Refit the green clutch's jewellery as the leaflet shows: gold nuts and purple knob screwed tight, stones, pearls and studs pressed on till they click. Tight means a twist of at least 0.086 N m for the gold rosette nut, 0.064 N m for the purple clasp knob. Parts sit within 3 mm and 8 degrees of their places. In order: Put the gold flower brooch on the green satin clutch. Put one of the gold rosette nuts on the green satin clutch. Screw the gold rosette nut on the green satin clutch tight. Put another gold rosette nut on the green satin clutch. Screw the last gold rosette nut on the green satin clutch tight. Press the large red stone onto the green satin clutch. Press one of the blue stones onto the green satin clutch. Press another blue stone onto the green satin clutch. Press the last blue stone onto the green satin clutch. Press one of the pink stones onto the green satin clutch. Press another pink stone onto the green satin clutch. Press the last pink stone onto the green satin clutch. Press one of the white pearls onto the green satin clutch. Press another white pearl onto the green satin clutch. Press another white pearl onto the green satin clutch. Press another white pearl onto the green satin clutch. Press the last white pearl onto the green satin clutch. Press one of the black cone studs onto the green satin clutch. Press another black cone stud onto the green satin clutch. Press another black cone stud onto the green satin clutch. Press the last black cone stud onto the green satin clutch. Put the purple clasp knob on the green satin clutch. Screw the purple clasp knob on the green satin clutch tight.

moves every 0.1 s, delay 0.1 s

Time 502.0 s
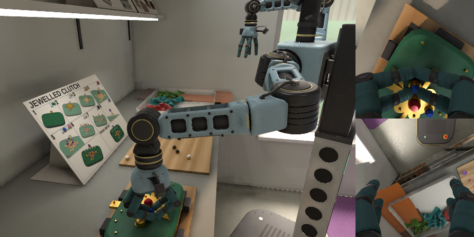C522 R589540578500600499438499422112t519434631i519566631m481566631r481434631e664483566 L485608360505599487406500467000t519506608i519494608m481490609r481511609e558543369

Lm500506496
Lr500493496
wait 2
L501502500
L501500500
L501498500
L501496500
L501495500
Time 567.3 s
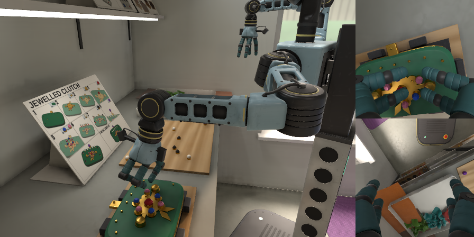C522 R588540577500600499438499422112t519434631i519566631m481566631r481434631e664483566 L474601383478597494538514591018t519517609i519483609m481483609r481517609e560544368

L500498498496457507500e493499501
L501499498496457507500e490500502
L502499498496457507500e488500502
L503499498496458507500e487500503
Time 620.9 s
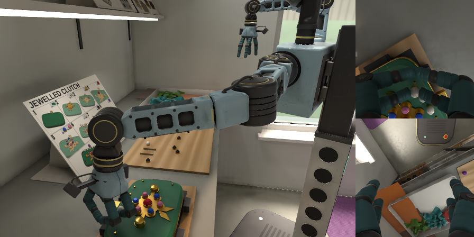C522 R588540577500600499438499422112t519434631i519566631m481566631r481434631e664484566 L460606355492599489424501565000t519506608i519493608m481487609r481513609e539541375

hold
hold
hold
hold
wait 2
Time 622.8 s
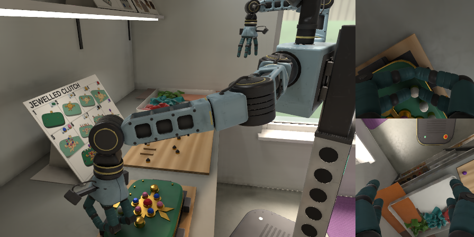C522 R588540577500600499438499422112t519434631i519566631m481566631r481434631e664484566 L460609354491599489424501565000t519506608i519493608m481487609r481513609e539541376

L502504500
hold
L501503500
L501503500
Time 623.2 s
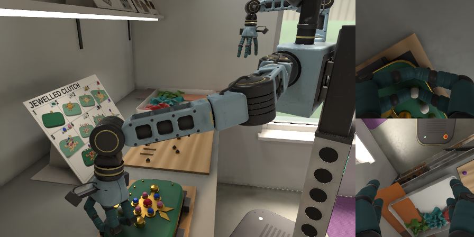C522 R588540578500600499438499422112t519434631i519566631m481566631r481434631e664484566 L460610354491599489424500565000t519505608i519494607m481488608r481512608e538541376

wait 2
L501501499t500497498i500505497m500507496r500494497
L501499499t500498499i500504498m500506497r500495498
L501497499i500503498m500505498
L501495500r500496498
L501494500t500498499i500503498
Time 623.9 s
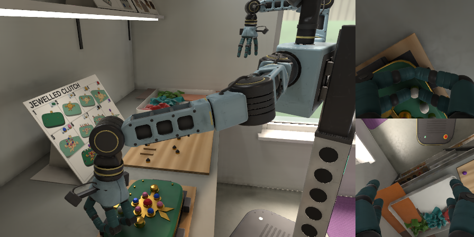C522 R588540577500600499438499422112t519434631i519566631m481566631r481434631e664484566 L460610354491599489424501565000t519505608i519494608m481487608r481512608e538541376

L501494500m500505497
Lr500496498
Lm500504497
Lt500499499i500502499
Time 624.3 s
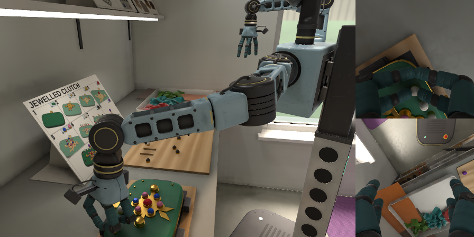C522 R588540577500600499438499422112t519434631i519566631m481566631r481434631e664484566 L460608354491599489424501565000t519506608i519494608m481489608r481512608e539541375

Lm500502499
hold
Lt500498499
L502497501t500500499i500501498m500501499r500499499
L502493501t500505500i500496500m500497500r500503500
L502488502t500511500i500489500m500492501r500507501
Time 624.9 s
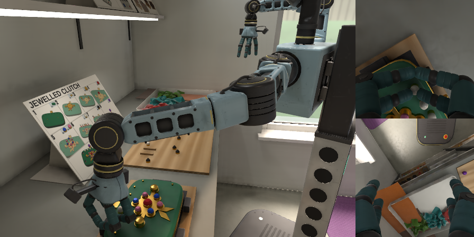C522 R588540577500600499438499422112t519434631i519566631m481566631r481434631e664484566 L460608354491599489424501565000t519506608i519493608m481490607r481511608e539541375

L502484505t500512501i500488501m500491502r500509502
L504482514500501500500
L506483527500503500500e511501495
L509485541500507500500e514502494
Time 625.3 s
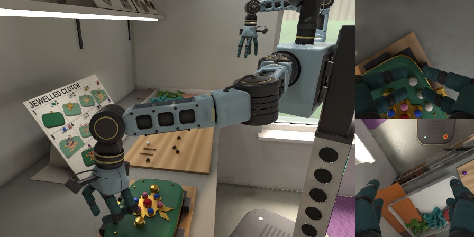C522 R588540577500600499438499422112t519434631i519566631m481566631r481434631e664484566 L461603357491599489424501565020t519518609i519482609m481481609r481519609e540541375

L512488554500512500500e515503493
L514491563500516500500e514501494
L515495568500518500500e510501496
L515496571501519500500e505500498
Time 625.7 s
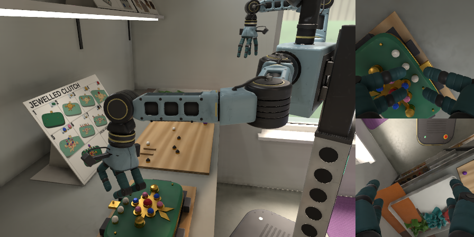C522 R588540577500600499438499422112t519434631i519566631m481566631r481434631e664484566 L464600374489599489433501575022t519519609i519481609m481481609r481520609e545541372

L514498572501519499500e498499501
L513499572501519499500e493499503
L513500572501520499500e488499505
L514501572501520499500e484499507
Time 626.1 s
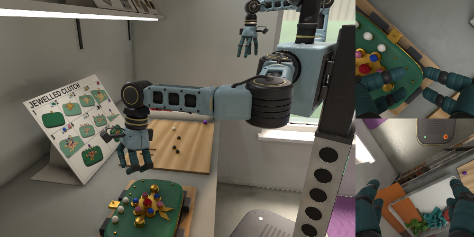C522 R588540577500600499438499422112t519434631i519566631m481566631r481434631e664484566 L468599397487599491450502587022t519519609i519481609m481481609r481520609e546541372

L514501574501520499500e480499509
L514502575501519499500
L513503575502519500500
L513504574502520500500
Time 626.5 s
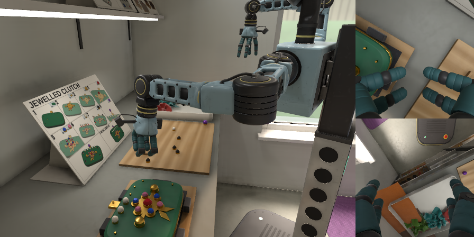C522 R588540577500600499438499422112t519434631i519566631m481566631r481434631e664483566 L472600420486599494470502595022t519519609i519481609m481481609r481520609e540541375

L514504573501520500500
L515504573501520499500
L516504574501519499500
L517504573501519500500
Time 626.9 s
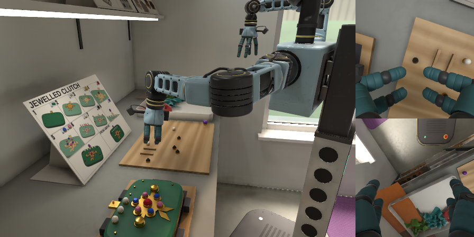C522 R588540577500600500438499422112t519434631i519566631m481566631r481434631e664483566 L475601444486599497492502600022t519519609i519481609m481481609r481520609e529539382

L516504573501519500500
L515505572501520500500
L515507572501520500500
L515509573501520500500e468500553
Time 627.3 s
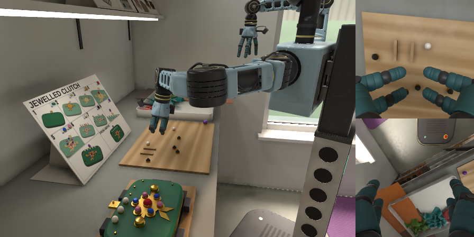C522 R588540578500600500438499422112t519434631i519566631m481566631r481434631e664483566 L480603467486599500513502599022t519519609i519481609m481481609r481520609e516539394

L516511573501519500500e471499557
L515512572501519500500
L515513571501519500500
L515514566501518500500
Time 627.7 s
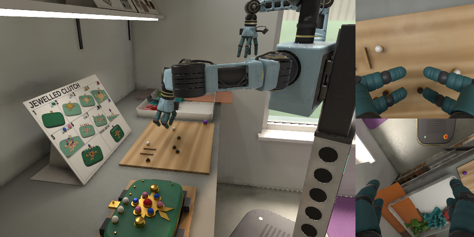C522 R588540578500600500438499422112t519434631i519566631m481566631r481434631e664483566 L485607491487599503534502594022t519519609i519481609m481481609r481520609e506539412

L514517558501516500500
L511519544501512501500
L508521530
L505517516
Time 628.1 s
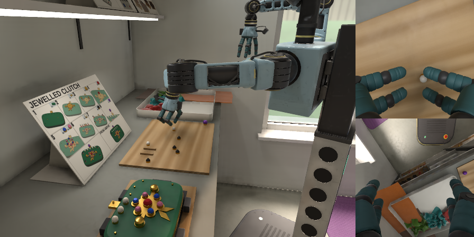C522 R588540578500600499438499422112t519434631i519566631m481566631r481434631e664483566 L489612509488599505550502587022t519519609i519481609m481481609r481520609e503541430

L503511507
hold
L501501500501500500500
hold
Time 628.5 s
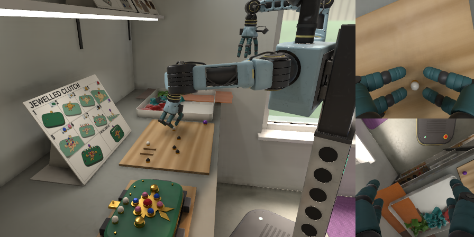C522 R588540578500600499438499422112t519434631i519566631m481566631r481434631e664484566 L490616512487599506551501586022t519519609i519481609m481481609r481520609e503543435

hold
L500502499
L500504499
L500507499
L501508500
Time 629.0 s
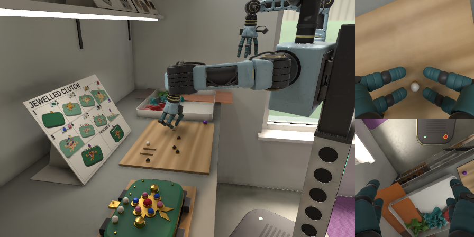C522 R588540578500600499438499422112t519434631i519566631m481566631r481434631e664484566 L489617512487599507551501586022t519519609i519481609m481481609r481520609e503543434

L501508500
L501507500
hold
L501502499
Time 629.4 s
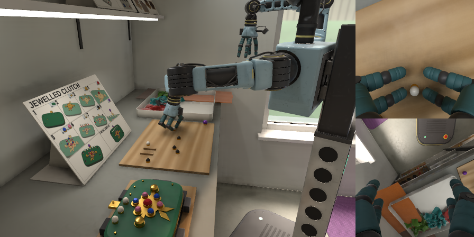C522 R588540578500600499438499422112t519434631i519566631m481566631r481434631e664484566 L490620512487599507551501586022t519519609i519481609m481481609r481520609e503544435

hold
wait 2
L500500500t500495500i500505500m500505500r500495500
hold
Lt500495500i500505500m500505500r500495500
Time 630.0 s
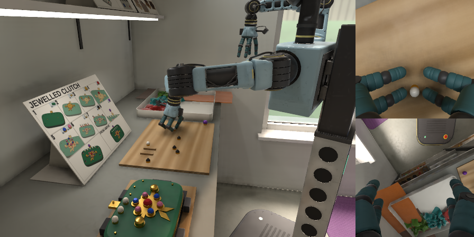C522 R588540578500600499438499422112t519434631i519566631m481566631r481434631e664484566 L490620512487599507551501586020t519518609i519481609m481481609r481519609e503545435

L500499500t500495500i500505500m500505500r500495500
Lt500495500i500505500m500505500r500495500
Lt500495500i500505500m500500499r500500499
Lt500495500i500505500m500499499r500500499
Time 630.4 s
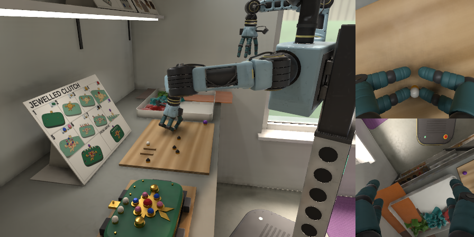C522 R588540578500600499438499422112t519434631i519566631m481566631r481434631e664484566 L489620513487599507551501586007t519511609i519488609m481487610r481514610e503545435

Lt500495500i500505500
Lt500496500i500505501
Lt500500499i500500499m500502499r500498499
Lt500499498i500502498m500504498r500496498
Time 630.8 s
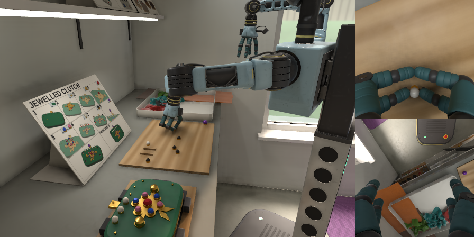C522 R588540578500600499438499422112t519434631i519566631m481566631r481434631e664484566 L489620513487599507551501586000t519506610i519493609m481485609r481514609e503545435

Li500503496m500505497r500495497
Lt500498498
Li500503498m500504498
Lt500498499
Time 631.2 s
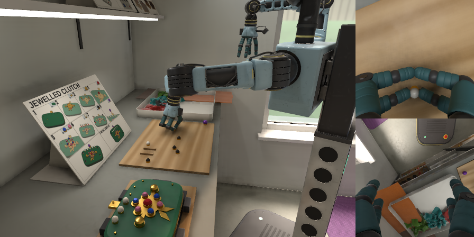C522 R588540578500600499438499422112t519434631i519566631m481566631r481434631e664484566 L489620513487599507551501586000t519506608i519493608m481487608r481513609e503545435

hold
L501498499
L501496499
L501494499
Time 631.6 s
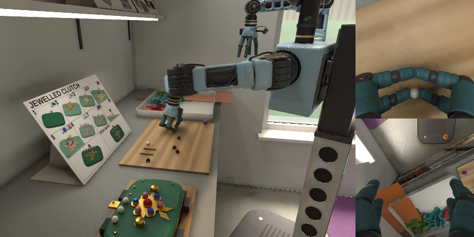C522 R588540578500600499438499422112t519434631i519566631m481566631r481434631e664484566 L489620513487599507551501586000t519506608i519493608m481487608r481513609e503545435

L501491499
L501491499
hold
hold
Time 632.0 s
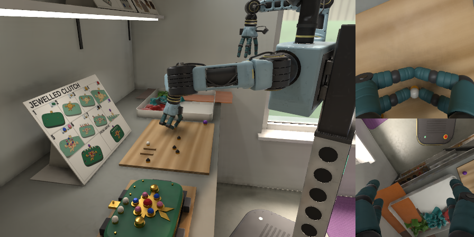C522 R588540578500600499438499422112t519434631i519566631m481566631r481434631e664484566 L489618512487599507551501586000t519506608i519493608m481487608r481513609e503544435

hold
hold
L500496498
L500492496
L499488490
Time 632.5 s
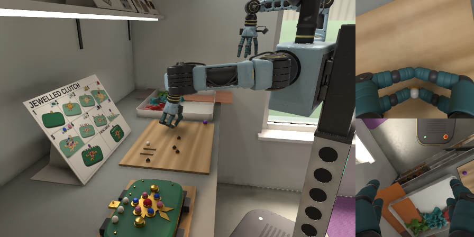C522 R588540578500600499438499422112t519434631i519566631m481566631r481434631e664484566 L489617512487599507551501586000t519506608i519493608m481487608r481513609e503544435

L498486484
L496486476500501500500
L495486470500502500500
L493487463500503500500
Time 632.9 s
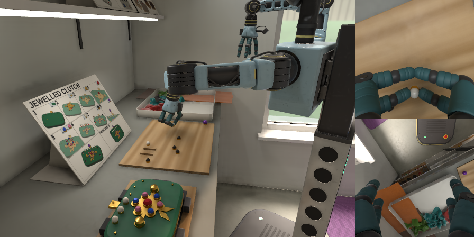C522 R588540578500600499438499422112t519434631i519566631m481566631r481434631e664484566 L488613507487599507551501586000t519506608i519493608m481487608r481513609e503542430

L491487457500504500500
L490487453500505500500
L491488451499505500500
L492489452499505500500
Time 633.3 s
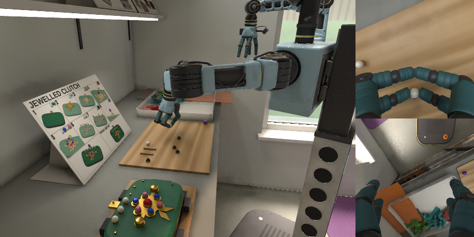C522 R588540578500600499438499422112t519434631i519566631m481566631r481434631e664484566 L485608493487599508555500583000t519506608i519493608m481487608r481513609e505540417

L492491454499505499500
L491492454499506499500
L491492453499506499500
L491492452499506500500
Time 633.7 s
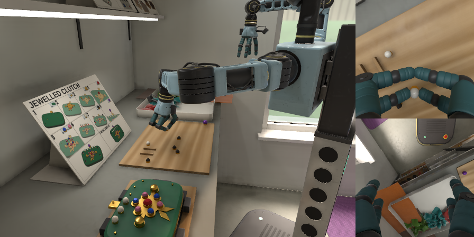C522 R588540578500600499438499422112t519434631i519566631m481566631r481434631e664484566 L483605478488599509560500580000t519506608i519493608m481487608r481513609e511539403

L491492451500505500500
L491492451500505500500
L492493451500505500500
L491493451499505500500
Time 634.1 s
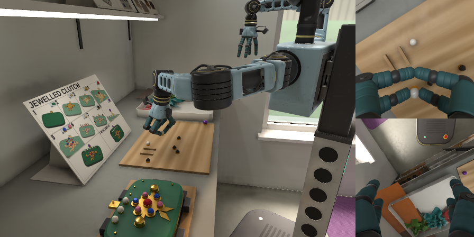C522 R588540577500600499438499422112t519434631i519566631m481566631r481434631e664484566 L479603463489599510565500576000t519506608i519493608m481487608r481513609e519539391

L491493451499505500500e527503475
L490493450499506500500e527503478
L491494450500506500500e527504480
L492494451500506500500e526503482
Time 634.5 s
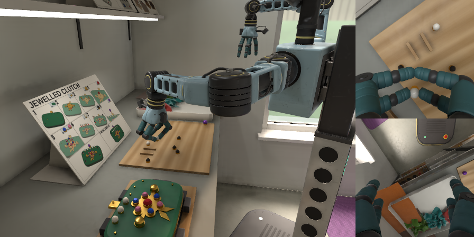C522 R588540578500600499438499422112t519434631i519566631m481566631r481434631e664484566 L476601447489599510570500572000t519506608i519493608m481487608r481513609e528539382

L493496452499505500500e524503485
L493496453499505500500e522503487
L493495453499505500500e520503489
L493495452500505500500
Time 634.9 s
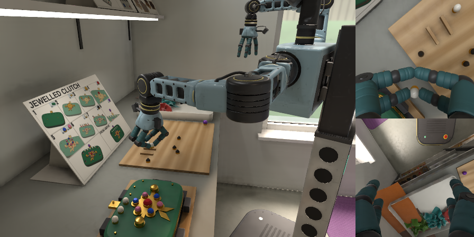C522 R588540577500600499438499422112t519434631i519566631m481566631r481434631e664484565 L473600431490599511574500567000t519506608i519493608m481487608r481513609e536540377

L493495451500505500500
L493496451500505500500
L492497451499505501500
L491499452499506501500
